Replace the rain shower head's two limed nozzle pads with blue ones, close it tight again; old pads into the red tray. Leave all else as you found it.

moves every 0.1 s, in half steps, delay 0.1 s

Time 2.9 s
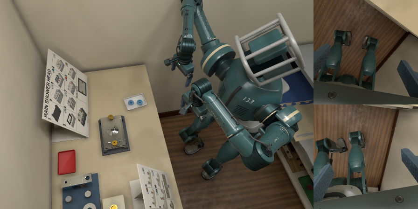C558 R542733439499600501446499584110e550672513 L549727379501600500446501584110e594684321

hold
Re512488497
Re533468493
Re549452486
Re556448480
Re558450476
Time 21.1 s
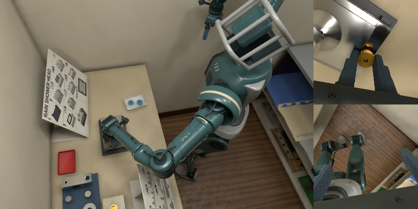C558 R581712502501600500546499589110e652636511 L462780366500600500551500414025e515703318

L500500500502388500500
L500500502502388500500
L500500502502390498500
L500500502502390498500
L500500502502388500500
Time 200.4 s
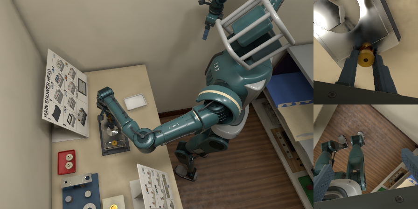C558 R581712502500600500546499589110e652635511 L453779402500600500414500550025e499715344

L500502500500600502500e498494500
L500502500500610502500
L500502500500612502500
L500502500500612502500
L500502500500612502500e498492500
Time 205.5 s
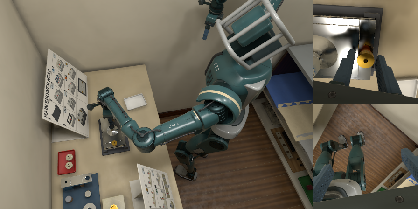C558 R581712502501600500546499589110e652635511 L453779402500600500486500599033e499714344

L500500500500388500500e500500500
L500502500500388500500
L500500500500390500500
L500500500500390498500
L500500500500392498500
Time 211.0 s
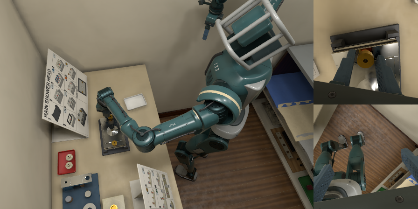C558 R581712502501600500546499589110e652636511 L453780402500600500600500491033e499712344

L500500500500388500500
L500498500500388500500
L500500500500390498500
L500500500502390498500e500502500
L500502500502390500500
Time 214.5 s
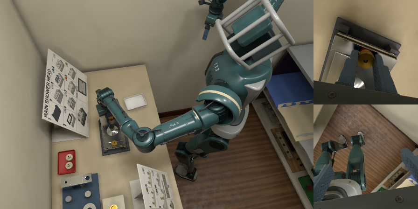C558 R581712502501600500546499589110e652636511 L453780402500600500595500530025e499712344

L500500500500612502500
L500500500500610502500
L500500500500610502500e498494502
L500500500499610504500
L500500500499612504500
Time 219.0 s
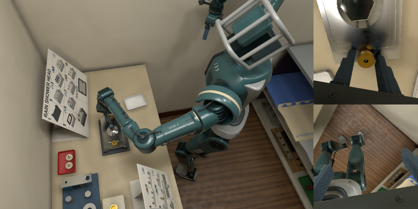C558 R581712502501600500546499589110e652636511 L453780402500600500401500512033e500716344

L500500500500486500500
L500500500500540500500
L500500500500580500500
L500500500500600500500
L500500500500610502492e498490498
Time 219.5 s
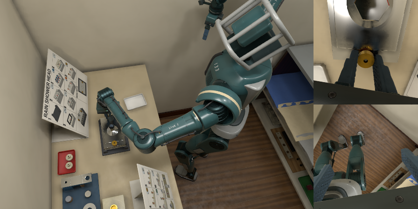C558 R581712502501600500546499589110e652636511 L453780402500600500400500504025e500716344

L500500500500610502500
L500500500500610502500
L500500500500612502500
L500500500500612502500
L500500500500610502500e498492500
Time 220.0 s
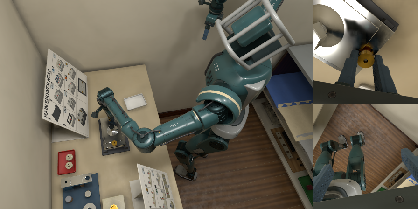C558 R581712502501600500546499589110e652636511 L453780402500600500449500586025e499715344

L500500500500610502500
L500500500500610500500
L500500500500610500500
L500500500500612500500e498490500
L500500500500612502500
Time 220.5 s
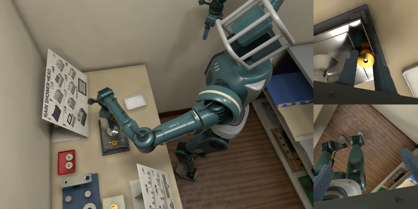C558 R581712502501600500546499589110e652636511 L453780402500600500545500590025e499714344

L500500500500610502500
L500500500500610502500
L500500500500612502500
L500500500500612502500
L500500500500610502500e498492500
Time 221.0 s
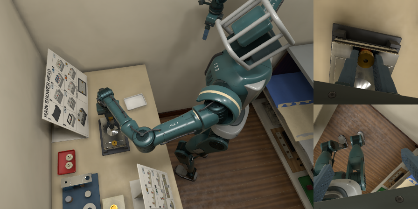C558 R581712502501600500546499589110e652636511 L453780402501600500599499510025e499712344

L500500500500610502500
L500500500499610504500
L500500500499612504500
L500500500500612502500e500492498
L500500500500610502500
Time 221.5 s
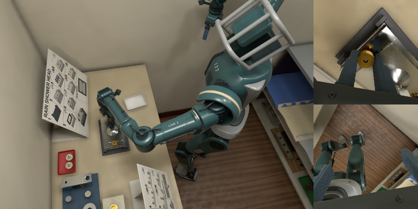C558 R581712502501600500546499589110e652636511 L453780402500600500562500422025e499712344

L500500500500610502500
L500500500500610502500
L500500500500608500500
L500500500500594500500e498494502
L500500500500572500500
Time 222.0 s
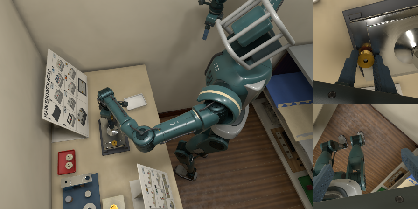C558 R581712502501600500546499589110e652635511 L453780402500600500468500405025e498711344

L500500500500542500500
hold
hold
hold
L500500500500472500515
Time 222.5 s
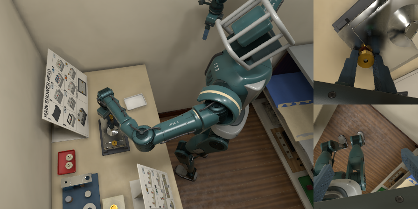C558 R581712502501600500546499589110e652636511 L453780402500600500438500422025e498710344

L500500500500444500508
L500500500500416500500
L498500500500400500500
L500500500500392500500e500498500
L500500500500390500500
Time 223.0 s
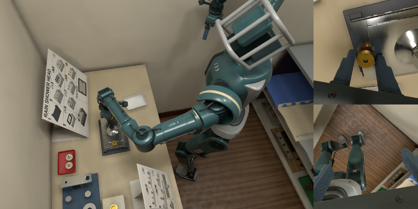C558 R581712502501600500546499589110e652636511 L453780402500600500488500401033e499711344

L500500500502388500500
L500502500502388498500
L500500500500390498500
L500500500500390498500e497500504
L500500500500390500500
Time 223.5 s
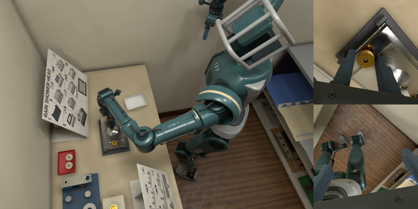C558 R581712502501600500546499589110e652635511 L453780402500600500577500436033e499712344

L500498500500390500500
L500500500500390498500
L500500500500388498500e500502502
L500502500500388498500
L500500500502390500500
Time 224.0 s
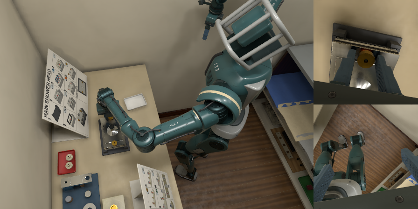C558 R581712502500600500546499589110e652636511 L453780402500600500595500531033e499713344

L500500500500390500500
L500498500500390500500e500500500
L500500500500390498500
L500500500502390498500
L500502500500388498500
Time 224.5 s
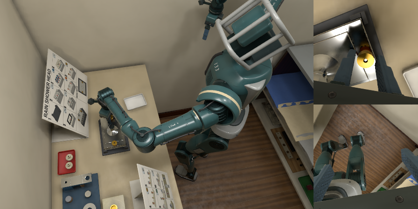C558 R581712502500600500546499589110e652635511 L453780402500600500525500597033e499713344

L500500500500388500500e500500500
L500500500500390500500
L500500500500390500500
L500500500500390498500
L500500500502390500500
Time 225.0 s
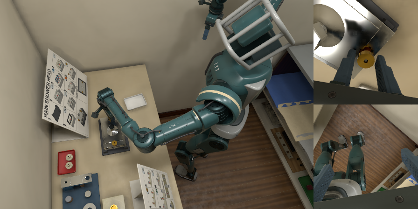C558 R581712502500600500546499589110e652635511 L453780402500600500432500573033e499715344

L502500500500390500500e500500498
L500500500500392500500
L500500500500406498500
L500500500500432498467
L500500500500484500500
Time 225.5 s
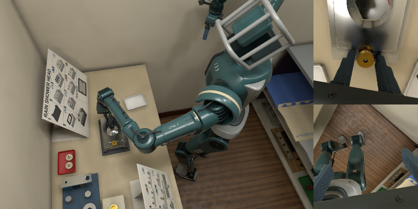C558 R581712502501600500546499589110e652636511 L453780402500600500401500487033e500716344

L500500500500536502500
L500500500500576502500
L500500500500596502500e498490498
L500500500500604502500
L500500500500606502500
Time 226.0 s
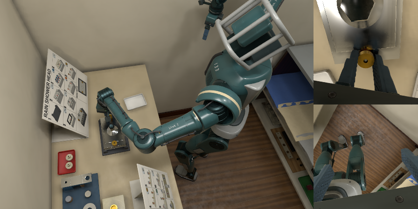C558 R581712502501600500546499589110e652636511 L453780402500600500402500520024e500716344

L500500500500606502500
L500500500500606502500
L500500500500606502500e498488498
L500500500500606502500
L500500500500606500500
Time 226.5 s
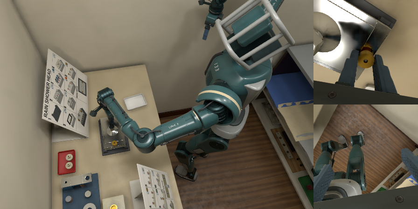C558 R581712502501600500546499589110e652636511 L453780402500600500452500588024e499714344

L500500500500606500500
L500500500500606500500
L500500500500606502500
L500500500500606502500e498492500
L500500500500606502500
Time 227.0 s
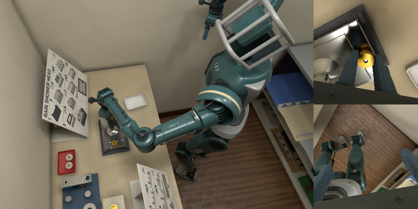C558 R581712502501600500546499589110e652636511 L453780402500600500544500590024e499714344

L500500500500606502500
L500500500500606502500
L500500500498606502500
L500500500498604502500e498492502
L500500500500590502500
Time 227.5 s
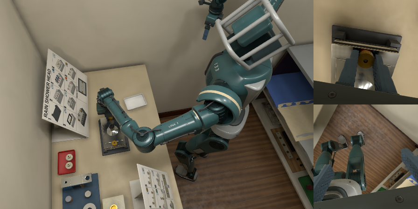C558 R581712502501600500546499589110e652636511 L453780402500600500600500506024e499713344

L500500500500570502500
L500500500500540502500
L500500500500516500500
hold
hold
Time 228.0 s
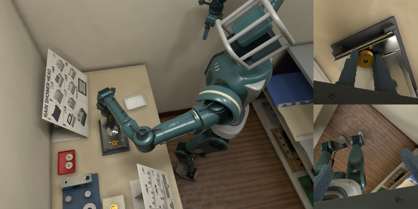C558 R581712502501600500546499589110e652636511 L453780402500600500590500457024e499712344

L500500500500502500516
hold
hold
hold
L500498500
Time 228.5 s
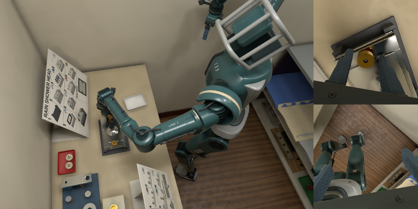C558 R581712502501600500546499589110e652636511 L453780402500600500590500456040e499712344

L500484500
L500466500500500500506
L502444500
L507426497500500500517
L526420492
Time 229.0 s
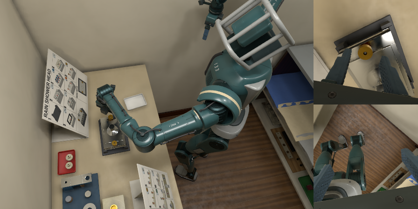C558 R581712502501600500546499589110e652636511 L454772402500600500590500456051e499709343

L551428486500500500531
L578452480e525472445
L591476476500500500531e532482440
L593492476e530490450
L582498479498500498520
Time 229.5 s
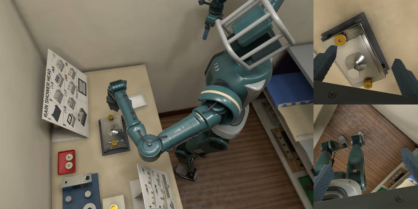C558 R581712502501600500546499589110e652636511 L471758398499600500590501456095e504703332

L561498485
L540500490
L519502495
L506502499
hold
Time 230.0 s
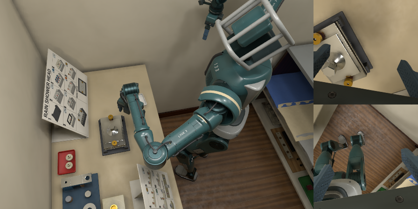C558 R581712502501600500546499589110e652636511 L482758395499600500590500456110e509702325

hold
L500500500
hold
hold
hold
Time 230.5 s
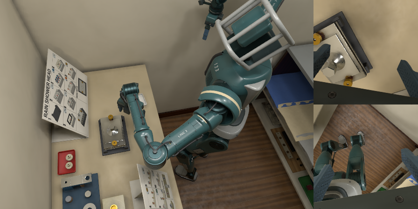C558 R581712502501600500546499589110e652636511 L482758395500600500590500456110e508702325

hold
hold
hold
hold
hold
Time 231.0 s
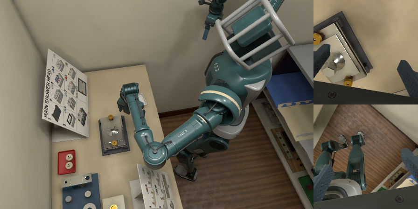C558 R581712502501600500546499589110e652636511 L482758395500600500590500456110e508702325

done
